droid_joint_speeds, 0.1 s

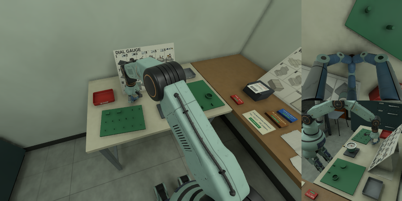R joints -13 50 63 -2 58 -71, 607 142 4, 0 0 -100, 10 99 0, 3, tips 0 -8 133, 9 5 133, -9 5 133. Torso joints 255. Base. Head -17 50. Camera 47 187 649, 62 -19 -77, -29 -96 0

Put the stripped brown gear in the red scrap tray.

[0.00, 0.00, 0.00, 0.00, 0.00, 0.00, 1.00, 0.000, 0.000, 0.000, 0.000, 0.000, 0.000, 0.000, 0.000, 0.000, 0.000, 0.000, 0.000, 0.00, 0.00, 0.00]
